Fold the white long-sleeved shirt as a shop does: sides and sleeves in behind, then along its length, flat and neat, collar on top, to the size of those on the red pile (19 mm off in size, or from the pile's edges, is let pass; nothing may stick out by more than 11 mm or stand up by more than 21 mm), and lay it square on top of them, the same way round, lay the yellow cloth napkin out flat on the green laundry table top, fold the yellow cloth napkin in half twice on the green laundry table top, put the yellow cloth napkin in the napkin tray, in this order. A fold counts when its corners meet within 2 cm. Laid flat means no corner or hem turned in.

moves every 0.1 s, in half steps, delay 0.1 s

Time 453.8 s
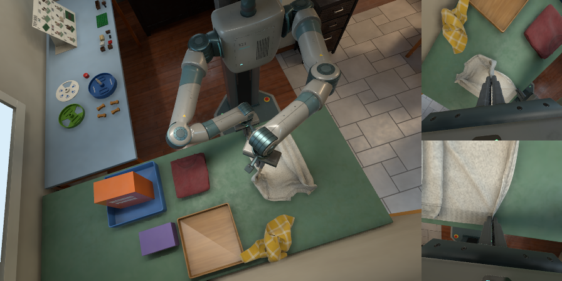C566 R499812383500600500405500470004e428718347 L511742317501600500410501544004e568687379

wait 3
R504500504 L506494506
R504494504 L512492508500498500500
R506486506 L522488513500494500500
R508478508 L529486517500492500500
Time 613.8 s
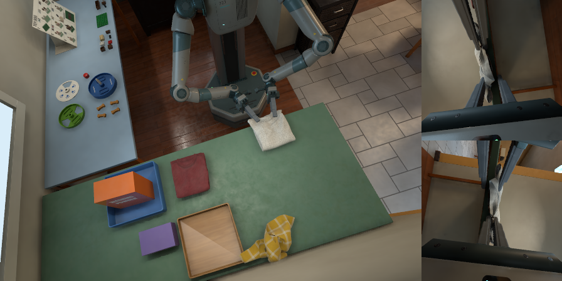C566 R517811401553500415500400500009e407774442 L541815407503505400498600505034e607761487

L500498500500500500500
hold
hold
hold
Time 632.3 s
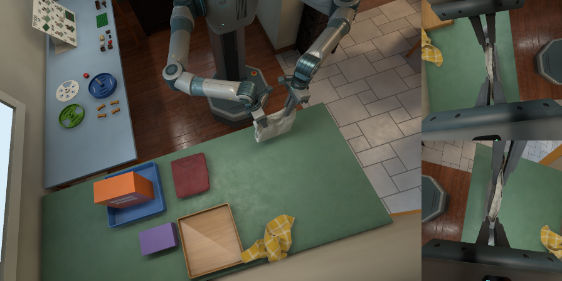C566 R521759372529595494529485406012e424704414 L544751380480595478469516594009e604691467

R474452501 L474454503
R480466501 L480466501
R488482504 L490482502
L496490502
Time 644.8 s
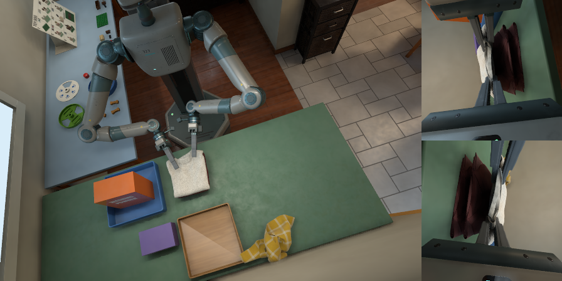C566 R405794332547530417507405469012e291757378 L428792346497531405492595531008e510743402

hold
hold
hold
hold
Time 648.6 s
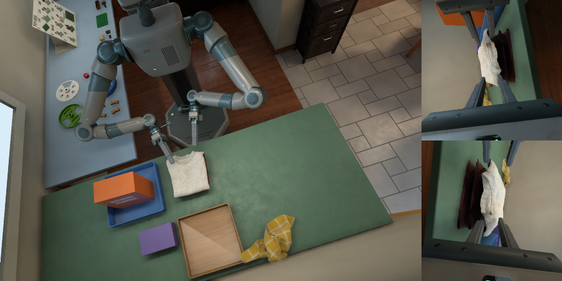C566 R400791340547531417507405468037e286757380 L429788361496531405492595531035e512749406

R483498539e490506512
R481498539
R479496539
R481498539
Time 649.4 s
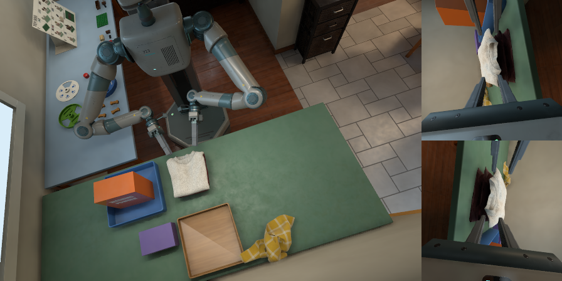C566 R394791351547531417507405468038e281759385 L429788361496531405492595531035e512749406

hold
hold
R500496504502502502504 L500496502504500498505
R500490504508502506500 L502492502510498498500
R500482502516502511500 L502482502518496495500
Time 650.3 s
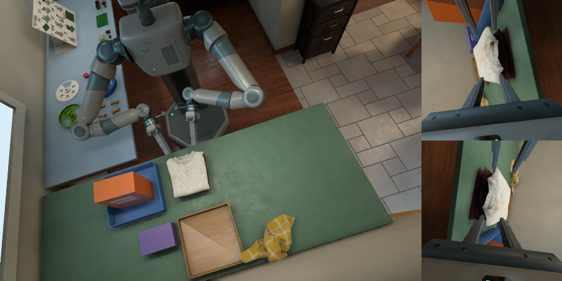C566 R393787351542547422515412454048e284753380 L430784360501547412494588547047e511743402

R498460494533500521505 L506462498538494491505
R498458492533502519500 L506462496538494491500
R498460490535502519511 L508460496538492493511
R498460488535506517500 L510460494540492500500
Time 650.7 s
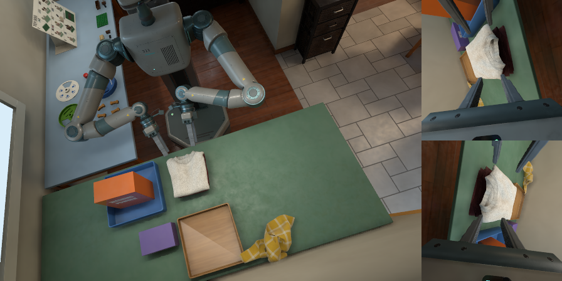C566 R393781349534566433524425438063e288740371 L431778360507566425497575566063e509732398

R501458484537506517511 L510458494540492506511
R503454482537508515500 L512456488540492508500
R507450478537508515510e535422469 L513454484538492509511
R507452476537508515500 L515452477538492509500e512446500
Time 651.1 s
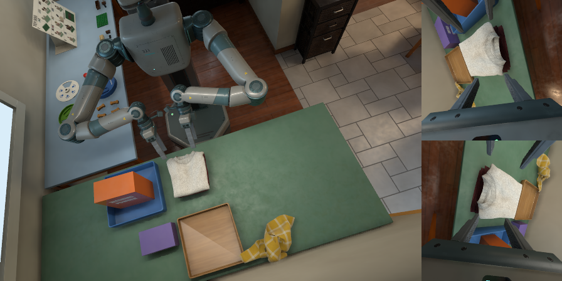C566 R393773345524582449528443423085e293726365 L432771358509582444492557582085e510722396

R507452472537508515511 L517452473538492509510
R507450470537510515500 L519450467538492509500
R507448468537510515511 L521450465538492509511
R509446466536508513500 L523450465538492509500
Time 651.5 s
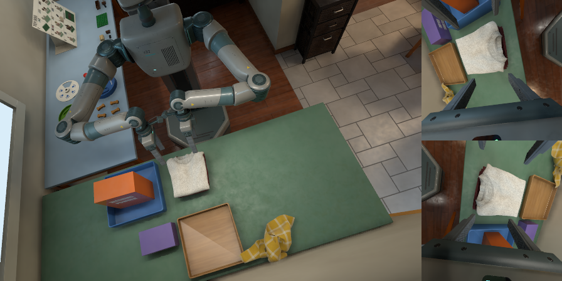C566 R394765340514594468528465411106e300715360 L436763352506593465485536592106e512713396

R509446462536508513510e535474485 L525450467538492507510e488456492
R510444458536508513500e535486487 L525450465538492507500e484444489
R510444458534508513503e571452481 L525450465534492507504e480432491
R511454466526506513500 L519462469526494507500
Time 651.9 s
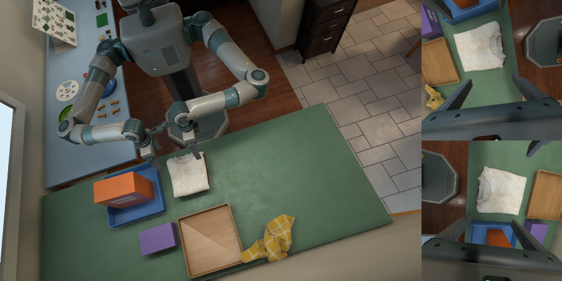C566 R396756333506599489525488404120e309708357 L440754346503599488479512597121e511705395

R509466474518504511500e548450492 L513474478518496505500
R507478486 L506486490510498502500
hold
hold
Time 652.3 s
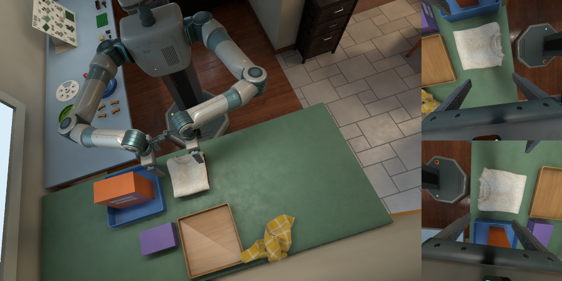C566 R397751328500600500524500403120e318700355 L442750342500600500476500597121e508699394

hold
hold
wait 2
R502506494500500500494 L500498502
R509516486500500500476
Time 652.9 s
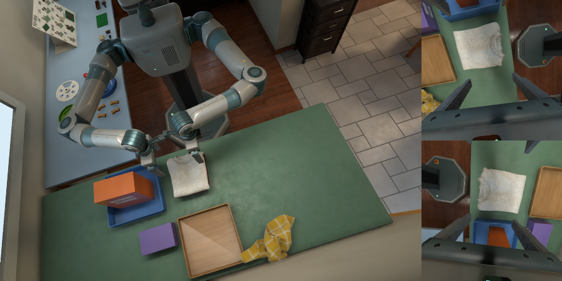C566 R397751328500600500524500403120e318700355 L442750342500600499476501597121e508699394

R519534469
R528548457500500500481
R530562449
R528570451498500500480
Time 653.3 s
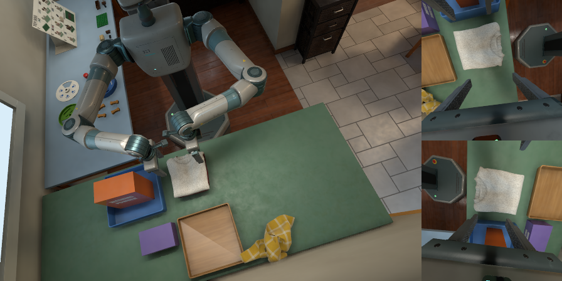C566 R400756323500600500524500403077e322702355 L442750342500600499476501597121e508699394

R524572457
R521574463498500498490
R519578473
R515584481498500500495e526542501
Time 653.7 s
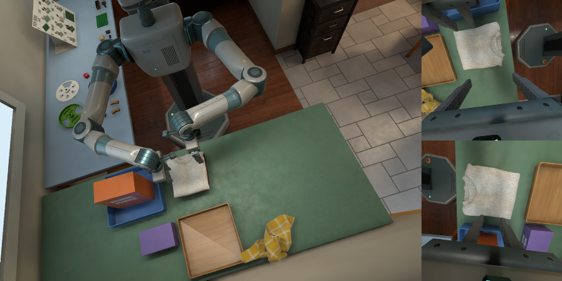C566 R405768315500600500524500403047e329709354 L442750342500600499476501597121e508699394

R511586486
R508584490498500500500
R506568494
R504550496
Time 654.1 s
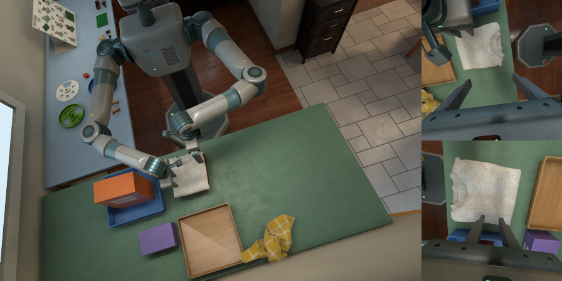C566 R407783312500600500524500403042e333716354 L442750342500600499476501597121e508699394

R502526498
R502510502498500500497
R500500502
R500498502500500500500
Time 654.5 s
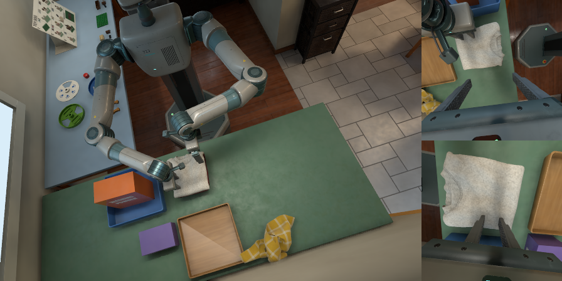C566 R408790311500600500523500403039e334720354 L442750342500600499476501597121e508699394

hold
hold
hold
R500498502500500500504
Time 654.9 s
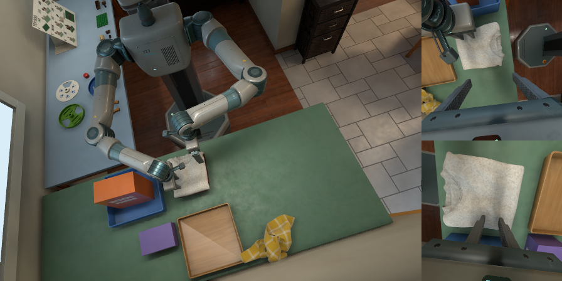C566 R408790311500600500523500403039e334720354 L442750342500600499476501597121e508699394

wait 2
R500500502
R500504502500500500504
R500506500500500500504
R500508500500500500496
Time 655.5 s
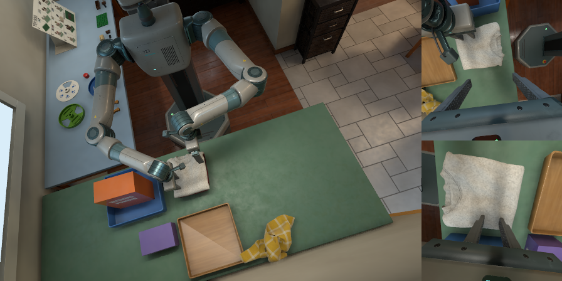C566 R408791311500600500524500403043e334721354 L442750342500600499476501597121e508699394

R500510500
R500512502
R500512502
R500510500
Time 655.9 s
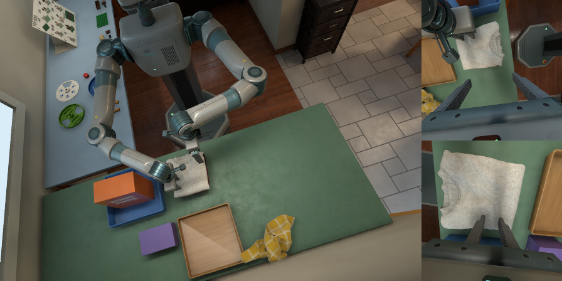C566 R408793310500600500524500403039e334722354 L442750342500600499476501597121e508699394

R498512500
R498512500498500500504
R498514502
R500514502
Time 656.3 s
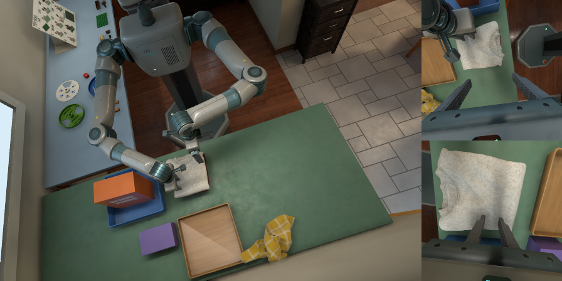C566 R408794310500600500524500403039e335723355 L442750342500600499476501597121e508699394

R500516500
R500518500500500500504
R500520500502500500504
R498524500502500500497
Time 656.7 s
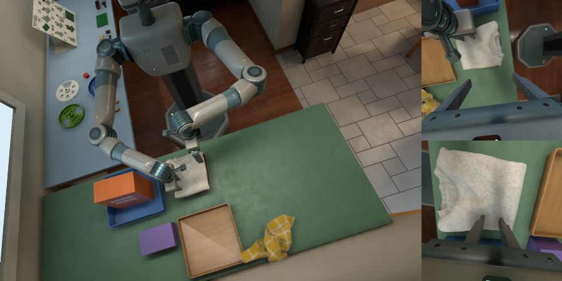C566 R408795310500600499524499403041e335723355 L442750342500600499476501597121e508699394

R498500502500500500500
R498498502
hold
hold
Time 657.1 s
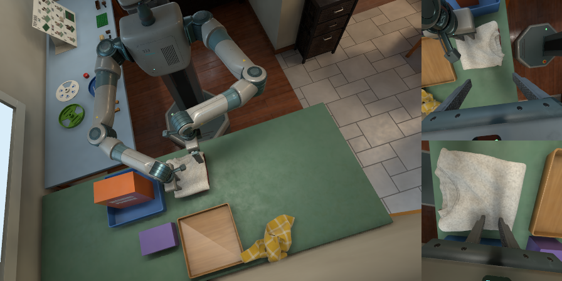C566 R408795310501600500524500403039e335723355 L442750342500600499476501597121e508699394

hold
hold
R498494500500500500505
R498478500
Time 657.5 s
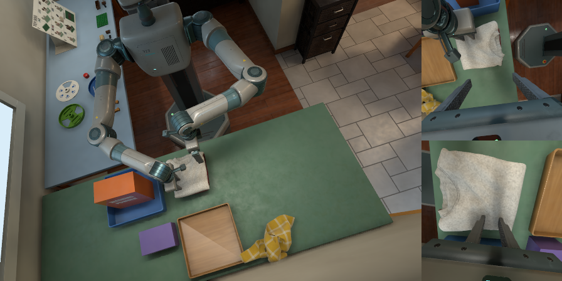C566 R408794310500600500524499403039e334723355 L442750342500600499476501597121e508699394

R498452500502500502500
R500426502502500502516
R500410506
R498404508500500500519
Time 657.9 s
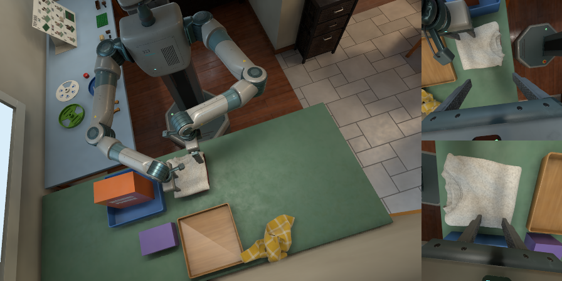C566 R408786310500600501524501403059e335720354 L442750342500600499476501597121e508699394

R489404514e494448496
R483404519500500500519
R477406527
R473410535500500500517
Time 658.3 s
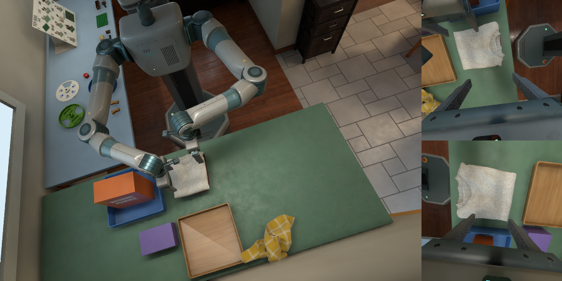C566 R406769312500600500524500403097e332711354 L442750342500600499476501597121e508698394

R468412541
R466418543502500500506
R473434537
R479454527
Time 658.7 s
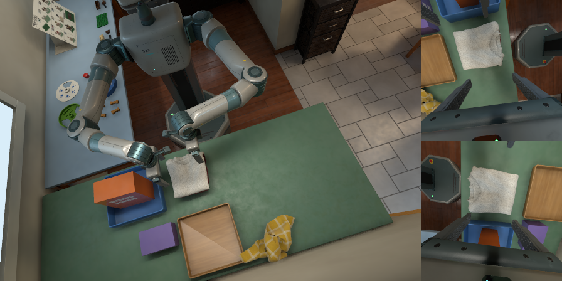C566 R401755318500600500524500403120e326704354 L442750342500600499476501597121e508698394

R489474516
hold
hold
hold
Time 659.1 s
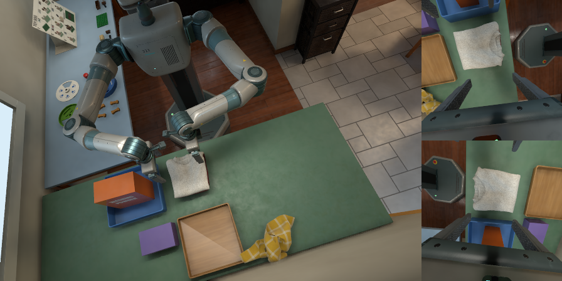C566 R399750321500600501524501403120e323701354 L442750342500600499476501597121e508698394

R502498502500506500500 L498504510496502500497
R506500500498512500503 L493510520490504498490
R512500496498520500500e516494499 L487522532480506497500
R516502495500528500493 L480530543470508495492
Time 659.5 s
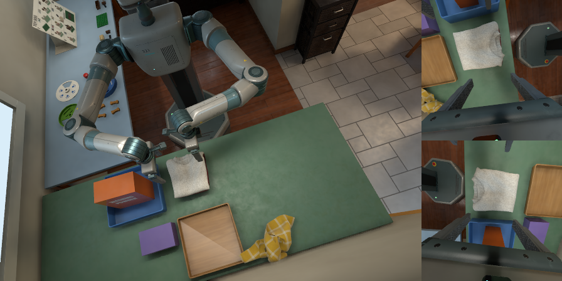C566 R400751320500600500519500402123e323701354 L441751343501600496478504597111e509699394

R518502493500536500500 L474538549464510495500
R520502491500538500493 L472540551462512495492
R518504489498540500500 L472542549462514495500
R518506491498540500500 L472544547462514493492
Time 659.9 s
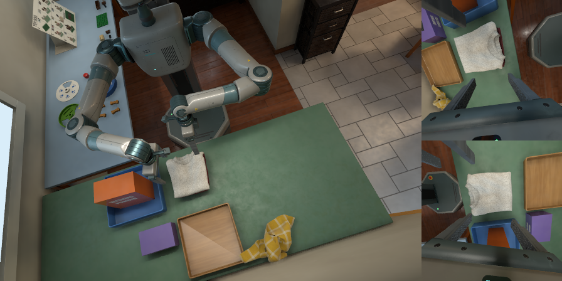C566 R403751319500600501499501400115e326700354 L437758351504597474484526595095e514703397

R518506493500540500500 L472544543462514493500
R518506495500540500497 L471544539462512493492
R518508493500540500500 L471544535460512494500
R518508495498540500500 L471544531460512494493
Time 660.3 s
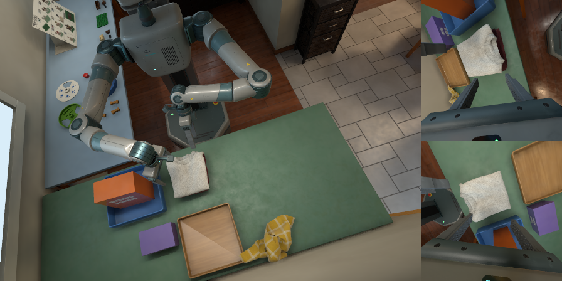C566 R406753317500600500474500403112e330701354 L433766358505587452493548587079e514708397

R520510495498540500500 L473542527460514494500
R520510495498540500500 L473540521462512495496
R520512495500540500500 L475538515460510494500
R520512497500542500496e528502499 L476540511460506496496
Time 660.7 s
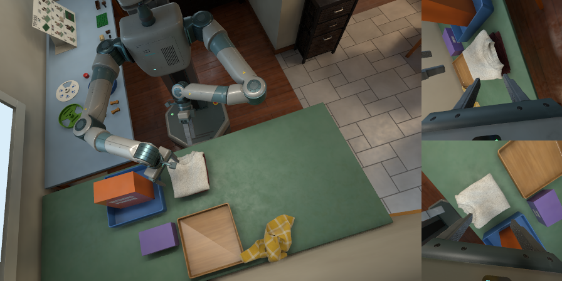C566 R409755315500600500451500413112e334702354 L428774362503573432501568573068e509718395

R520514497500542500500 L476540509458502496500
R520516497500542500500 L476540507458500498497
R522518499500542500500 L476540505456500498500e446572494
R522520499498542500500 L476542501456500498497
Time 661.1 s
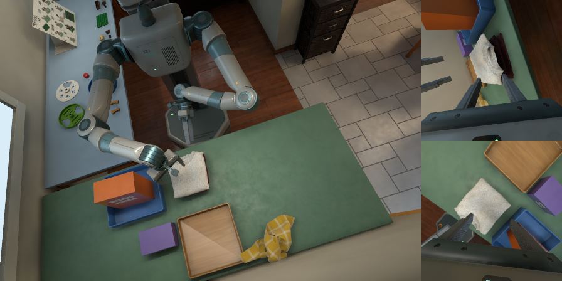C566 R413758314499600500431500428108e338703354 L424781363504554416504584554061e501731393

R524520501498542500500 L474542501456500498500e454582508
R522522501498542500503 L474542503458500498497e463600525
R524524501500542500500 L474540503458500498500e475608537
R522524499500540500494 L476540503458500498497e478602541
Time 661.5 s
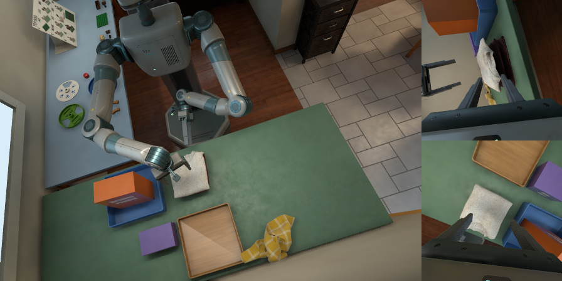C566 R417761314499600500415499448111e342704354 L419789363504531405505595531055e493746394

R522524499500540500500 L476540501458500498500e478594543
R520522499498538500500 L476538501460502498500e480584543
R518518499498530498500 L482530501468502499500e486566540
R512512498498522498500 L488522504478502499500e495546532
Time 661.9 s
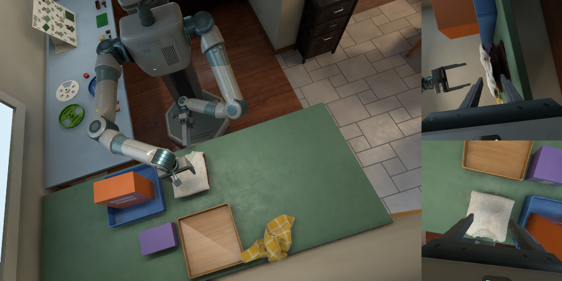C566 R421766314499600500405499470105e346707354 L415796362504507400505600507052e488763401

hold
R504502502500504500500 L496504504496500500503
L498500502498500500500
R500498504
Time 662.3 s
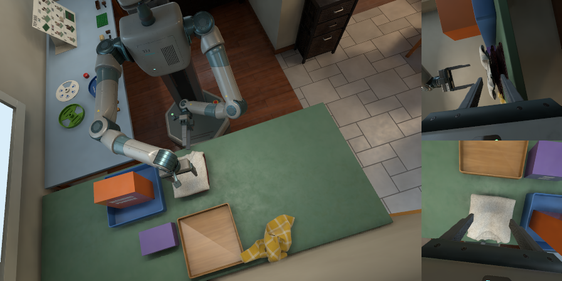C566 R422767313500600500403500477105e348708354 L414798363504500400506600500055e487769405

L500498502500500500496
hold
hold
hold
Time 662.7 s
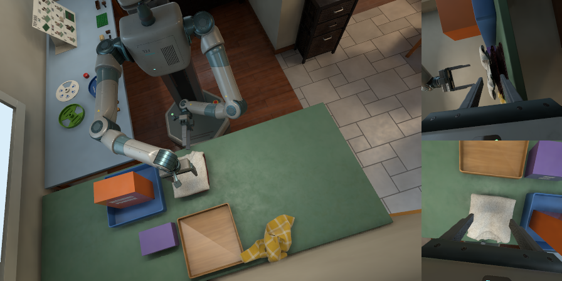C566 R422767313500600500403500476105e348708354 L414798363504500400506600500051e487769405

R500498502
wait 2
R500504506
R498514510
R495530518
R493542524
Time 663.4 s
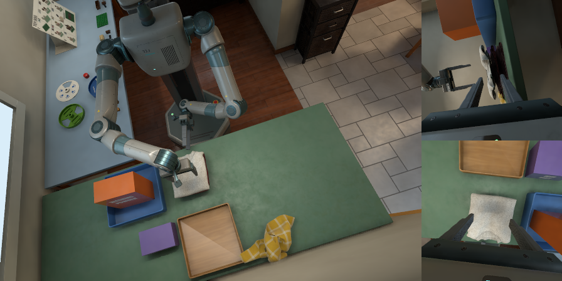C566 R422769314500600500403500476105e348709354 L414798363504500400506600500051e487769405

R495552524
R497556522
R499560518
R500560512
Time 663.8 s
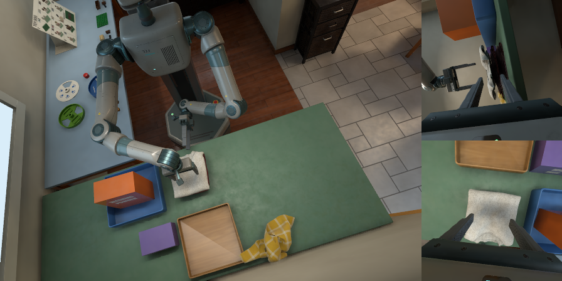C566 R421778318500600500403500476105e345714354 L414798363504500400506600500051e487769405

R498560510
R496554508
R498544508e502522502
R500530504
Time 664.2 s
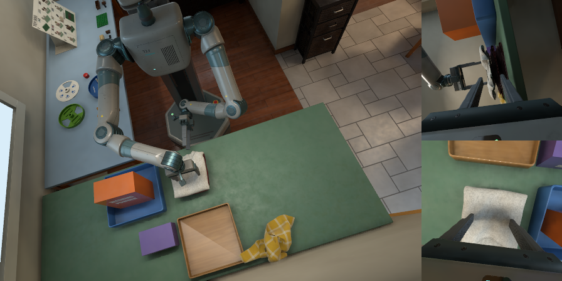C566 R421789319500600500403500476105e344721355 L414798363504500400506600500051e487769405

R502516504
hold
hold
hold
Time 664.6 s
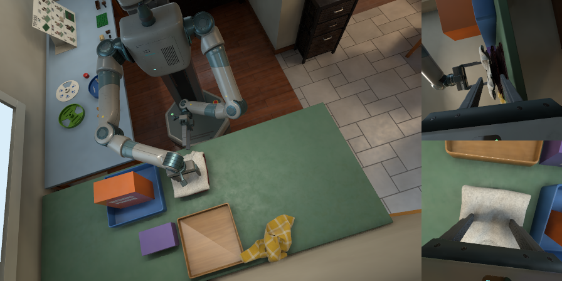C566 R421792319500600500403500476105e344722355 L414798363504500400506600500051e487770405

hold
R500500502
R500506502
R500512502
R498516502
R498518502
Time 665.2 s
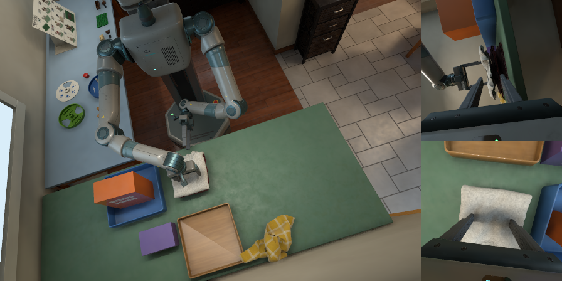C566 R421793319500600500403500476105e344723355 L414798363504500400506600500051e487770405

hold
R500506502
R500502502
hold
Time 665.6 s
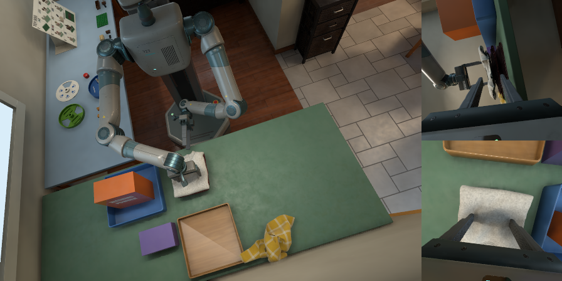C566 R421795319500600500403500476105e344724355 L414798363504499400506600500051e487770405

R498504506
R498506508
R498504510
R498504512
R495504514
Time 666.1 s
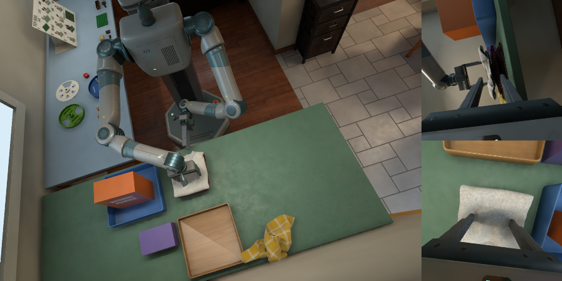C566 R421795320500600499403499476105e344724355 L414798363504500400506600500051e487770405

R495504516
hold
hold
R498504506
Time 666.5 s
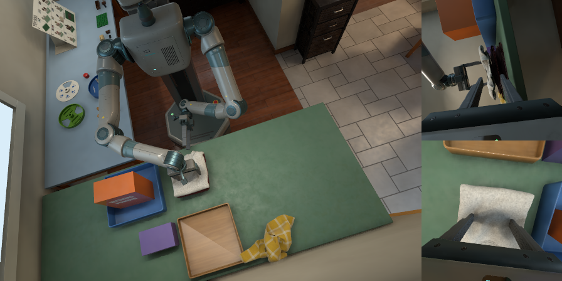C566 R421795321500600499403499476105e343724355 L414798363504500400506600500051e487770405

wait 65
R498506506
hold
R498504510
R496504512
R495506516
R495506516
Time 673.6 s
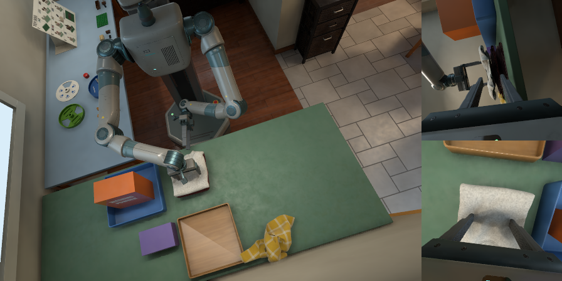C566 R421795322500600499403499476105e342725355 L414798363504500400506600500051e487770405

R495504518
R495504518
R495506518
R495506516
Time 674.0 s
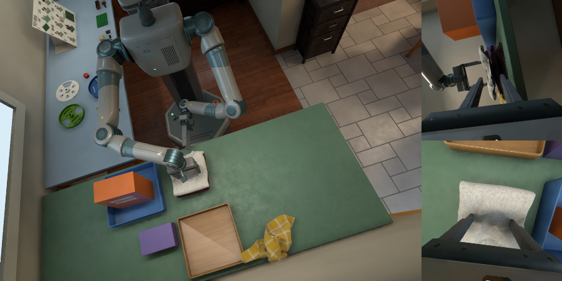C566 R420795324500600499403499476105e341725355 L414798363504500400506600500051e487770405

hold
hold
R498504508
hold
hold
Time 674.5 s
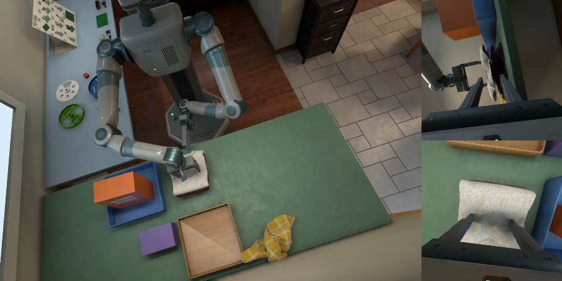C566 R420795325500600499403499476105e340725355 L414798363504500400506600500051e487770405

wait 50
R500504502
R500504498
R500504494
R502504490
R502504488
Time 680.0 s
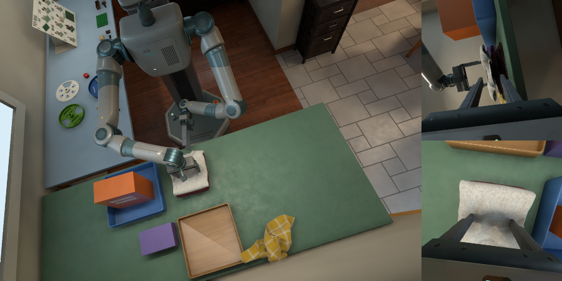C566 R420795324500600499403499476105e341725355 L414798363504500400506600500051e487770405

R503504486
R503504484
R503502484
R503502484
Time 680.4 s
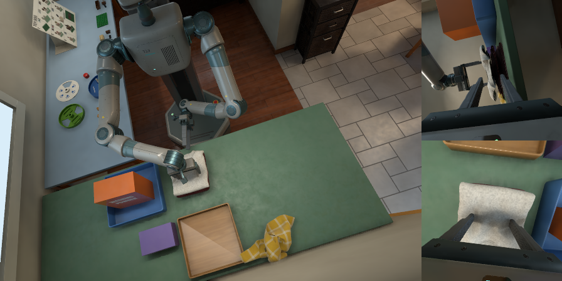C566 R421795323499600500403499476105e343725355 L414798363504500400506600500051e487770405

R503504484
R503504484
R503502484
R503502484
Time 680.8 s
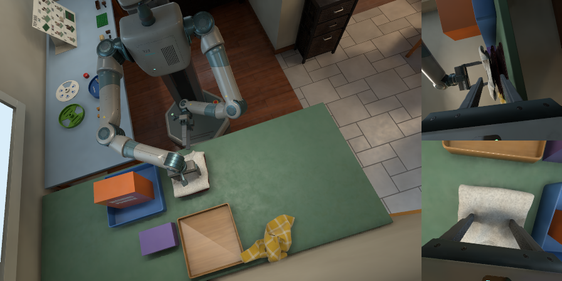C566 R421795320499600501403499477105e344725355 L414798363504500400506600500051e487770405

R503502484
R503504484
R503502484
R503502484
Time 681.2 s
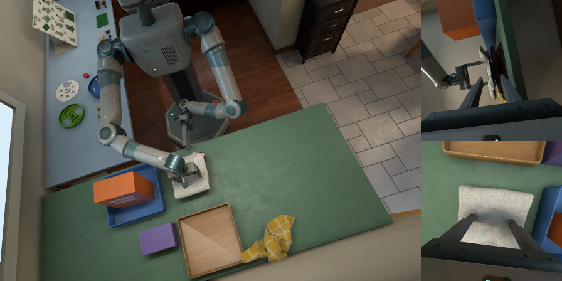C566 R422795318499600501403499476105e346725355 L414798363504500400506600500051e487770405

R503502484
hold
R500502492
hold
